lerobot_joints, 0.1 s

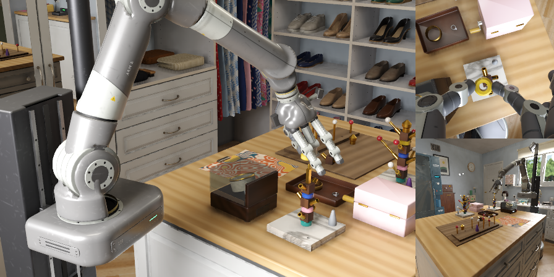R joints -67 19 -10 104 -6 41 81, 387 522 248, 21 31 -93, 80 -60 -2, 26, tips 0 -28 176, 30 109 169, 0 22 178, -30 113 166. Torso joints 850. Base. Camera 873 -892 823, -46 82 -34, 87 49 -2
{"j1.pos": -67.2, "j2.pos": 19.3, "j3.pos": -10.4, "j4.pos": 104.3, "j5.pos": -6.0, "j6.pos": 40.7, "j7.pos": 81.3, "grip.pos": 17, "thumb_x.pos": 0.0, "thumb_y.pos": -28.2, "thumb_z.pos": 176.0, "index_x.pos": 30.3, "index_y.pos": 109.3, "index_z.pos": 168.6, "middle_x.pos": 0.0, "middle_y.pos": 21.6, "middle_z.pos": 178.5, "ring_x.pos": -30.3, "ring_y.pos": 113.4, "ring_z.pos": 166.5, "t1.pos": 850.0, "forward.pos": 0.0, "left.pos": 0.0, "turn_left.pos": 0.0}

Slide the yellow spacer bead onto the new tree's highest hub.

{"j1.pos": -66.7, "j2.pos": 20.1, "j3.pos": -10.8, "j4.pos": 104.4, "j5.pos": -5.8, "j6.pos": 39.8, "j7.pos": 81.8, "grip.pos": 8, "thumb_x.pos": 0.0, "thumb_y.pos": -24.3, "thumb_z.pos": 175.0, "index_x.pos": 30.3, "index_y.pos": 108.6, "index_z.pos": 168.9, "middle_x.pos": 0.0, "middle_y.pos": 16.0, "middle_z.pos": 177.0, "ring_x.pos": -30.3, "ring_y.pos": 115.6, "ring_z.pos": 164.4, "t1.pos": 850.0, "forward.pos": 0.0, "left.pos": 0.0, "turn_left.pos": 0.0}
